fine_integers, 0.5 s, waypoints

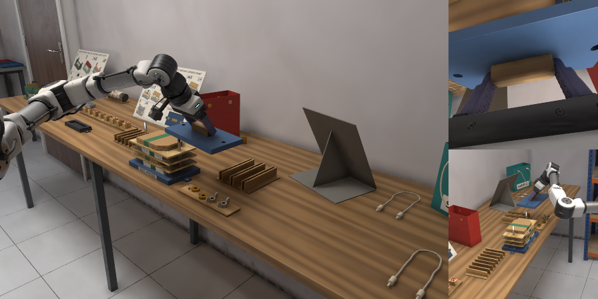R 784 -162 209, 57 -10 -82, 20 98 2, 80. Base. Camera -11 -850 550, 74 56 -37, 60 -80 -1
78416,-16192,20938,2604,25176,-571,7982,0,0,0

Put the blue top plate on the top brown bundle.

80776,4085,21943,1675,25498,-746,6983,1,-1,0
